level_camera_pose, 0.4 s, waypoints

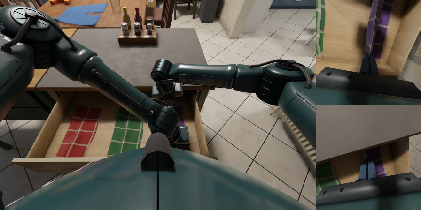R 56 496 386, 20 97 12, 98 -20 -3, 2. L 57 497 203, 21 97 12, 98 -21 -3, 2. Base. Head 0 52. Camera 1180, 0 79 62, 100 0 0
R514624347520597512598480497002 L514624301521597512598479497002 B500500500 E500500

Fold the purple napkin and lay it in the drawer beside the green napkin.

R509628346529595513596472496003 L509629301529595513596472496003
